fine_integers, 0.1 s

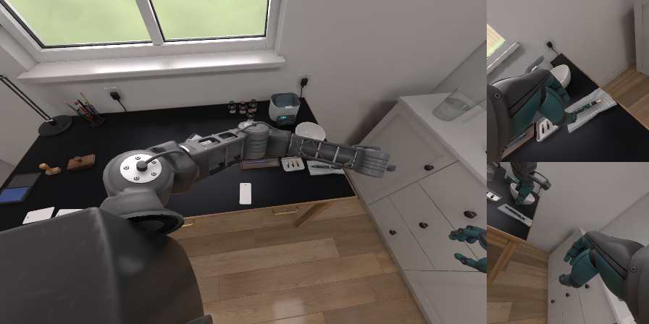R 742 -65 198, 24 13 -96, 50 83 24, 31, tips 15 24 124, 21 69 125, 4 70 125, -13 70 122. L 662 307 107, 4 9 -100, -31 -95 -10, 18, tips 15 -24 124, 15 -70 126, 7 -43 74, -10 -40 66. Base. Camera 181 67 683, 16 52 -84, 95 -30 0
74233,-6455,19755,8133,28129,2827,3064,1500,2407,12419,2091,6948,12507,394,6995,12497,-1266,6955,12173,66250,30692,10682,-30071,4770,-339,1807,1500,-2359,12423,1516,-7019,12562,671,-4313,7371,-976,-3978,6566,0,0,0

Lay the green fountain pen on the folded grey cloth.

74247,-6464,19761,8135,28123,2822,3046,1471,2345,12418,2098,7001,12480,392,6978,12491,-1206,6998,12117,64109,28642,11995,-29517,4296,-321,1824,1491,-2371,12424,1505,-6987,12561,667,-4325,7353,-975,-3977,6576,-2,5,-1
